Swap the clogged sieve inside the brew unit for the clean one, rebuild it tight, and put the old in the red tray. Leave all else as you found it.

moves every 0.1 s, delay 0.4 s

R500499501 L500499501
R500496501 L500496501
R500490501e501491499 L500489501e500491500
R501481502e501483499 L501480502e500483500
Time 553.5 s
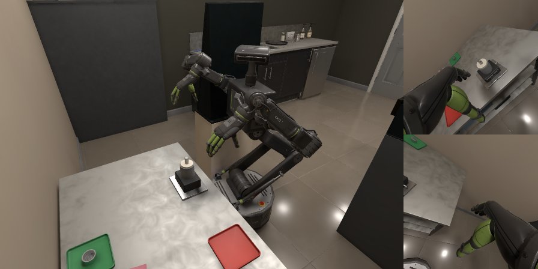C532 R476618513500600500405500469096t515488623i521606624m504606625r487607622l472604602e479590594 L518627422500600500595500530096t515512623i521394624m504394625r487393622l472396602e599626427

R501475502e501478499 L501475502e500478500
R500477502e501478498 L500477501e500479500
R500479501e500479498 L500478501e500481500
R500482501e499480499 L500481501e500483500
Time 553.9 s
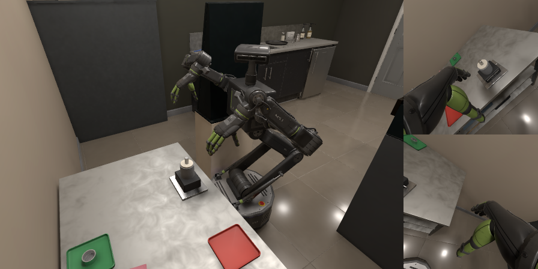C532 R476613513500600500405500469096t515488623i521606624m504606625r487607622l472604602e479586594 L518622422500600500595500530096t515512623i521394624m504394625r487393622l472396602e599621427

R500487501e499484499 L500487501e500489499
hold
hold
hold
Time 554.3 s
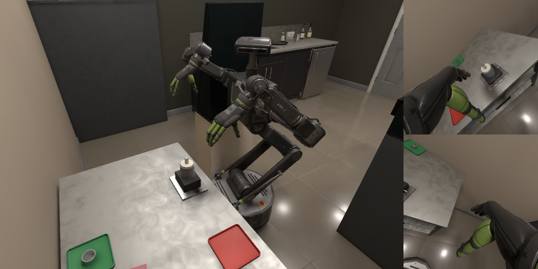C532 R476605514500600500405500469096t515488623i521606624m504606625r487607622l472604602e479579594 L518614422500600500595500530096t515512623i521394624m504394625r487393622l472396602e599614427

hold
hold
B501501500
B503506500
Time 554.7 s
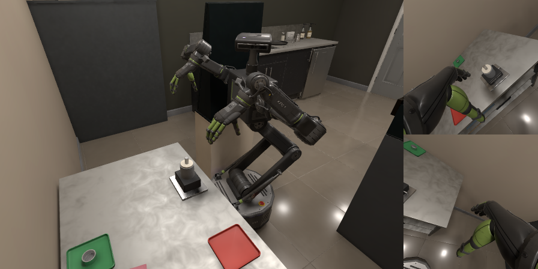C532 R476603513500600500405500469096t515488623i521606624m504606625r487607622l472604602e479575594 L518612421500600500595500530096t515512623i521394624m504394625r487393622l472396602e599611427

B507514501
B511523502
B515532503
B518539503
R500500498 B521544503
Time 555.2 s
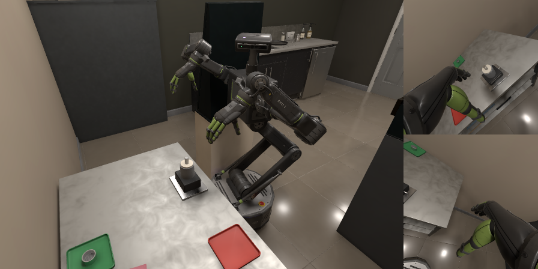C532 R475603513500600500405500469096t515488623i521606624m504606625r487607622l472604602e479575590 L518611421500600499595500530096t515512623i521394624m504394625r487393622l472396602e599611424

B523549504
B525553504
B527555504
B528557504
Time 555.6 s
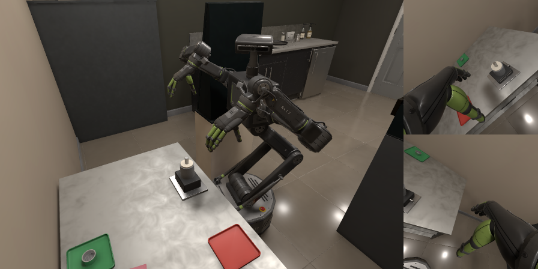C532 R474603498500600500405500468096t515488623i521606624m504606625r487607622l472604602e477575577 L517612406500600499595500531096t515512623i521394624m504394625r487393622l472396602e598611412

B527557505
B526556505
B525553504
B524549503
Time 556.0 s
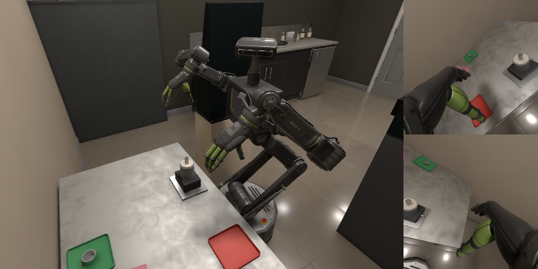C532 R472603471500600500406500467096t515488623i521606624m504606625r487607622l472604602e473575551 L515612380500600500595500532096t515512623i521394624m504394625r487393622l472396602e596611387

B521544503
B518539503
B515532503
B512524502
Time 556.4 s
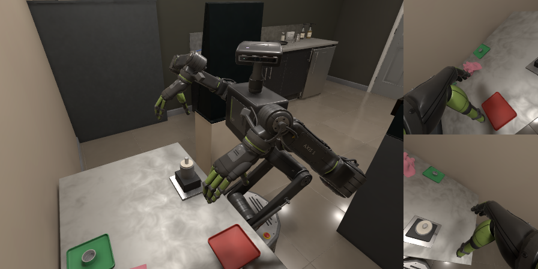C532 R469603442500600500406500466096t515488623i521606624m504606625r487607622l472604602e469575523 L514612352500600500594500533096t515512623i521394624m504394625r487393622l472396602e595611360

B507515501
B503507500
hold
hold
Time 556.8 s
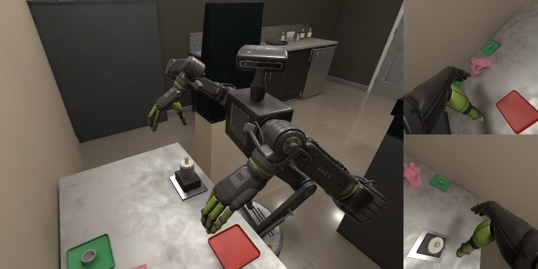C532 R467603422500600500406500465096t515488623i521606624m504606625r487607622l472604602e467575504 L513612332500600500594500534096t515512623i521394624m504394625r487393622l472396602e594611342

hold
hold
hold
hold
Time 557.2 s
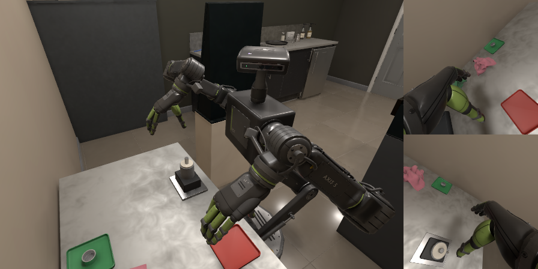C532 R467603419500600500406500465096t515488623i521606624m504606625r487607622l472604602e466575499 L513612329500600500594500534096t515512623i521394624m504394625r487393622l472396602e594611337

hold
hold
hold
hold
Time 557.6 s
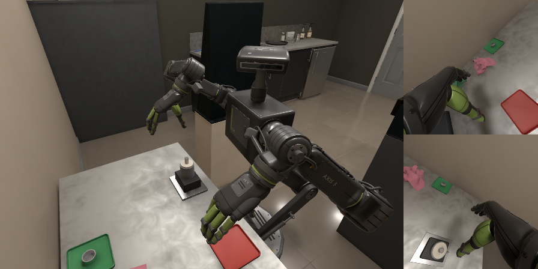C532 R467603418500600500406500465096t515488623i521606624m504606625r487607622l472604602e467575498 L513612328500600500594500534096t515512623i521394624m504394625r487393622l472396602e594611337

hold
Li501500500r500516501l500505502
Li502500500m501500500r500543492l502529507
Li502500500m502500500r502562465l506558491
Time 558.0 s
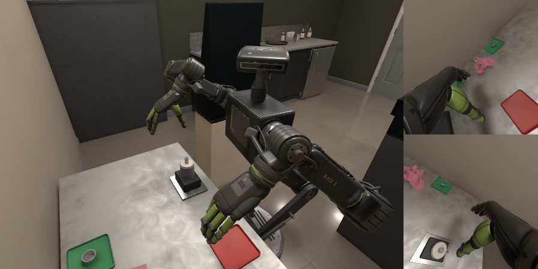C532 R467603418500600500406500465096t515488623i521606624m504606625r487607622l472604602e467575499 L513612328500600500594500534096t515512623i521394624m504394625r487393622l472396602e594611337

Lr503547448l507558463
Ll505531455
Lr501503481l501506468
hold
Lr500499496l500500495
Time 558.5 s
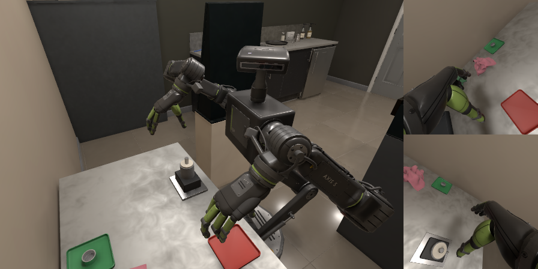C532 R467603418500600500406500465096t515488623i521606624m504606625r487607622l472604602e467575498 L513612328500600500594500534096t515512623i523395624m505394625r488440611l474430608e594611337

hold
Ri501500500m501500500r500484501l500495502 Lr500500498
Ri502500500r500456492l502471507 Lr500500499
Ri502500500m502500500r502438465l506442491
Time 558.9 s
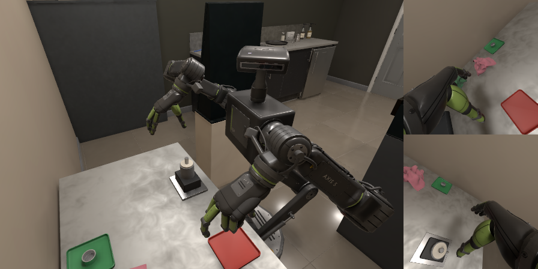C532 R467603418500600500406500465096t515488623i521606624m504606625r487607622l472604602e467575498 L513612328500600500594500534096t515512623i523394624m506394625r490461570l479461562e594611337

Rr503454448l507442463
Rl505469455
Rr501497481l501494468
hold
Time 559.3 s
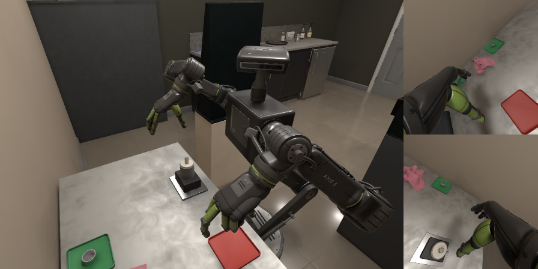C532 R467603418500600500406500465096t515488623i522605624m505606625r487586622l472594606e467575499 L513612328500600500594500534096t515512623i523394624m506394625r490460567l478461559e594611337

Rt500503501i500496501m500496500r500500496l500500495 L500499501t500497501i500504501m500504500
R502502502500505500500t500512501i500492501m500488500e505494497 L494504503500503500500t500488501i500515501m500512500
R504505502500512500500m500488500e510486495 L485511506500507500500m500512500
R506509503500521500500t500505500i501495500m500495500e518478491 L475519508500512500500t500488500i501511500m500512500
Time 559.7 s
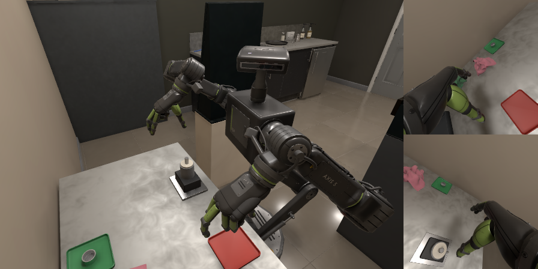C532 R467603418500600500406500465096t515488623i523606624m506606625r490540570l479539564e467575499 L513612328500600500594500534096t515512623i523394624m506394625r490460566l478461559e594611337

R507513504500528500500t500502500i501495500m500497500e525473487 L468525511500516501500t500489500i501510500m500512500
R508515504500532500500t500505501i500497501m500497500r500501499e527476482 L465528512500518501500t500494500i500505500m500511500
R508514504500533500500t500502500i500498500m500498500e521487477 L464527512500518501500t500494500i500504500m500505500
R508515505500532500500t500504500i500498500m500499500 L466525510500516501500t500499500i499500500
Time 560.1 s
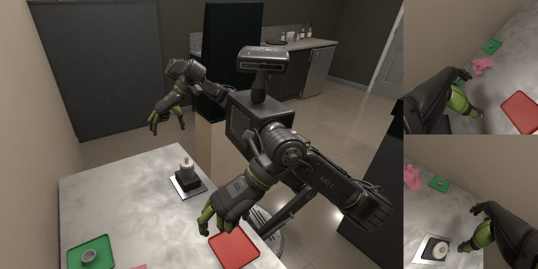C532 R468604418500600500404500473084t515498625i523598625m506596625r490540567l478539559e469573498 L510614329501600500596499529081t515502625i523408626m506404625r490460566l478461559e594610337

R508516505500532501500t500499500i500500499m500501500 L471522509500513501500t500490500i500505500m500504500r500500499l500500499
R508516504500532500500 L479515507500509501500t500499500i500501500m500501500r499500500l501500500
R509515504500532500500t500498500i500501500 L488508504500506501500t500490499i500505499m500506499r500500498l501499499
R509515504500533500500e510506478 L495503503t500501500i500499500m500499500r500500501l500500501
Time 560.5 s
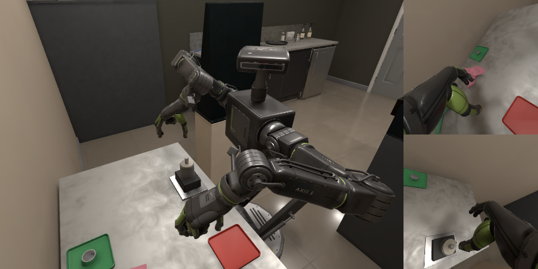C532 R471611420500600500402500519076t515502625i524594626m506593625r490540566l478539559e478563491 L495626333501600500600499504062t515493624i524416626m506417625r490460566l478461559e590600337

R509515504500533500500e513502480 L499500502500501501500t500502500l500500501
R509515505500532500500e513501482 Lr500500501
R509515505500532500500e509504484
R508515505500532500500e505508486 L500498502
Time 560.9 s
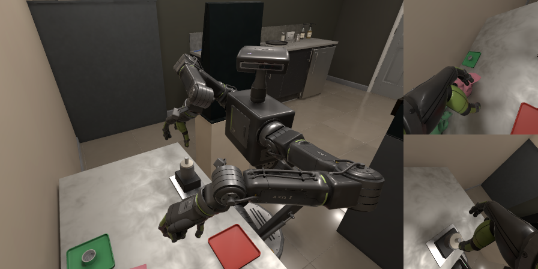C532 R474618421500600500422500563078t515501625i524594625m506593625r490541566l478539559e482566481 L485634336501600500599499488053t515487624i524419625m506419625r490460566l479461559e582594337

R507515504500531500500e500510489
R507513504500527500500e495511493
R506510504500521500500e493511496
R504506503500514500500e494509498
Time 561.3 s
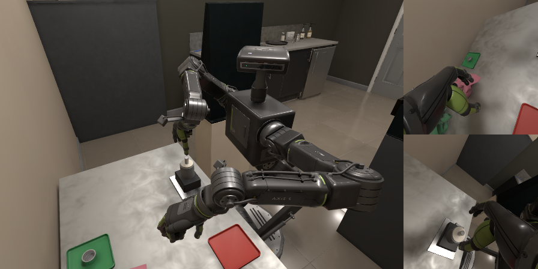C532 R478626423500600500468500595078t515500625i524594625m506593625r490541566l478539559e487568472 L484634336500600500599500487056t515489624i524418626m506418625r490460567l479461560e582594337

R502502502500508499500
R501500502
R501500502
hold
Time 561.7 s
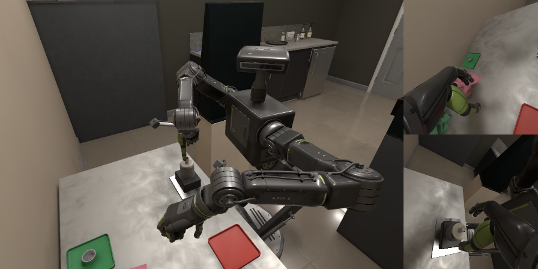C532 R481632424499600500505500600078t515500625i524594625m506593625r490541566l478539559e484572471 L484634336500600500599500487056t515489624i524418626m506418625r490460566l479461560e582594337

hold
hold
hold
hold
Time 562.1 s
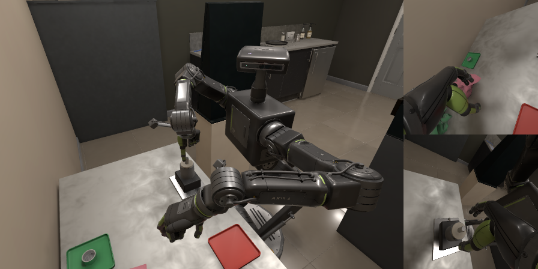C532 R481633424500600500509500600078t515500625i524594625m506593625r490541566l478539559e484572471 L484634336500600500599500487056t515489624i524418626m506418625r490460566l479461560e582594337

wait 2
R501498502 L501498502
R501498503 L501497502
hold
L501498502
hold
Rt500501500i500498500m500498500
R501507501t500504500i500495500m500495500e496507498
R501517501e490515497
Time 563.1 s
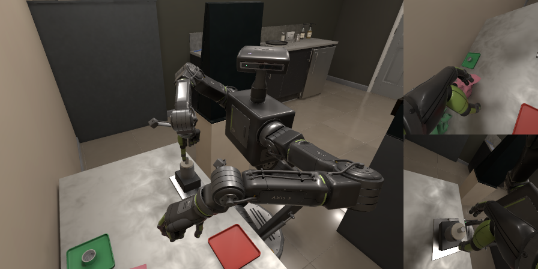C532 R481632424500600500509500600078t515500625i524594625m506593625r490541566l478539559e483572471 L484634337500600500599500487056t515489624i524418626m506418625r490460566l479461560e582594337

R501527501t500504500i500497500e485523497
R501533500t500503500i500498500m500498500e483530496
R501531501t500499500i500499500e485530496
R501524501t500510500i500490500m500490500e488526497
R501517501t500504500i500498500m500498500e492520498
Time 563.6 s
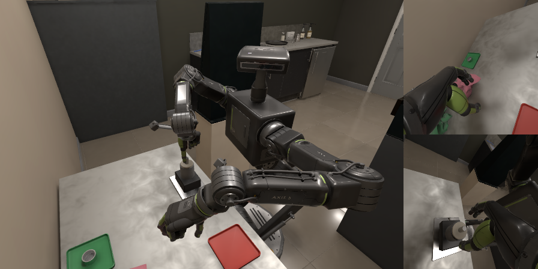C532 R481638424500600500509500600070t515504625i524589625m506589625r490541566l478539559e479578471 L484634336500600500599500487056t515489624i524418626m506418625r490460566l479461560e582593337

R501512501t500499500i500499500m500499500e495515498
R501507501500502501500t500503500i500496500m500496500e497511498
R501502501500505501500t500503500i500495500m500495500e497510498
Rt500503500i500495500m500495500
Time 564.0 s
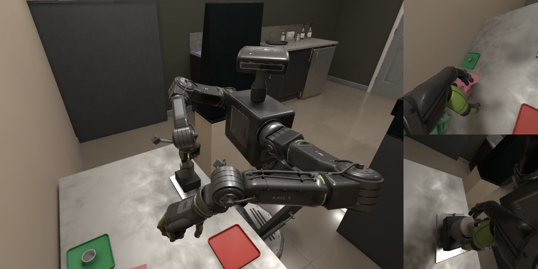C532 R481649424501600500509500600064t515506625i524586626m506586625r490541566l478539559e474587470 L484634336500600500599500487056t515489624i524418626m506418625r490460566l479461560e582594337

R500499501t500499500i500499500m500499500
R500499501500496500500t500505499i499497499m500497499
R501499501500492500500t501511499i499494500m500494499r500500497l501501498
R501499501499478500500t501515498i499492499m500493498
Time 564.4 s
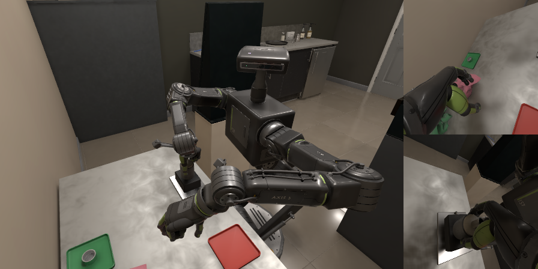C532 R482653424500600501513499599055t515511625i524582626m506581626r490541566l478539559e472592470 L484634337500600500599500487056t515489624i524418626m506418625r490460566l479461560e582594337

R500499501499460500500t500513499r500500497l501501497
R500499501500450500500t499514498i500491499m500491498r500500497
R501498501500448500500l500500498
R501498501500448500500r500500497l500500498
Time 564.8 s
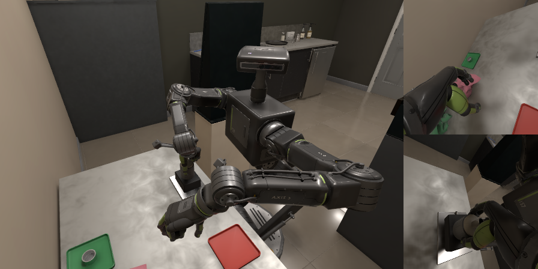C532 R482653424500600501508499600053t516512624i524581625m506580625r490541565l479539559e472593470 L484634337500600500599500487056t515489624i524418626m506418625r490460566l479461560e582594337

R500499501500448500500l500500498
R501499501500448499500r500500497l500501498
R501499501500448499500
R501499501500448500500t501513499r500501498l500501498
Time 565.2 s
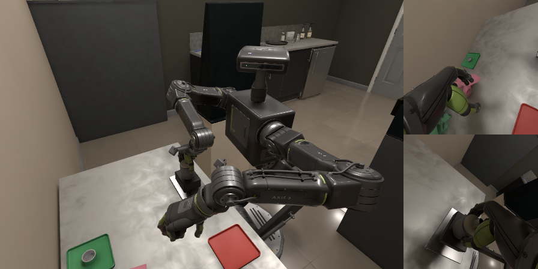C532 R482653424500600500435500576052t515513624i524581625m506580625r490541561l479540555e471587474 L484634337500600500599500487056t515489624i524418626m506418625r490460566l479461560e582594337

R501499501499448500500e480507540
R501499501500448499500
R501499501500447499500m501492499r499501499l500501499
R502500501500448500500
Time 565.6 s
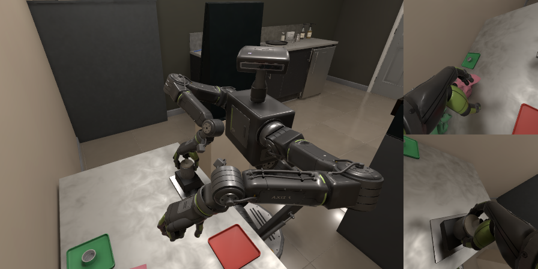C532 R481653424500600500401500516052t514513624i524580625m506580625r490540558l479541553e467585483 L484634337500600500599500487056t515489624i524418626m506418625r490460566l479461560e582594337

R502500501500449500500
R502500501500452499500
R502500502500456499500t503513499i499493500m500493499r500501499
R502500502500461499500t502510499i499495500m500495499
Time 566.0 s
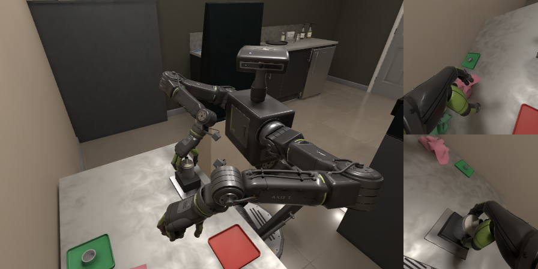C532 R481653424500600500426500433052t514512624i524580625m506579625r490542557l478542551e458590507 L484634337500600500599500487056t515489624i524418626m506418625r490460566l479461560e582594337

R502500501500474499500t501503500i500498500m500498500r500501500
R502500501500487499500t499499500i500501500m500501500r500499501
R502500502500495499500t500497500i500503500m500503500
Rt500496500i500505500m500505500
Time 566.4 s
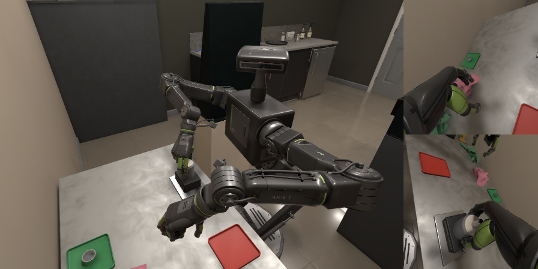C532 R481652424499600500479500402052t514513624i524580625m506580625r490542556l478542551e456595518 L484634337500600500599500487056t515489624i524418626m506418625r490460566l479461560e582594337

R500499501500500500500t501495500i500506500m501506500r500498503l501498502
Rt501497500i500504500r500499506l500499503
R500499501500503500500l501498505
R500500501500517500500r500500503l500499503e500498497
